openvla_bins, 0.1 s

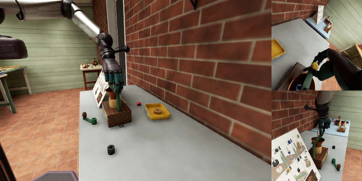R -86 -12 561, 1 95 32, 41 29 -86, 20, tips 15 28 124, 25 64 126, 6 63 125, -10 41 59, -21 40 53. Base. Camera 348, -2 -95 -31

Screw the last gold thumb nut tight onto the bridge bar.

128 128 128 129 167 140 15 128 128 128 128 128 128 128 128 128 128 129 127 128 128 128 128 128 128
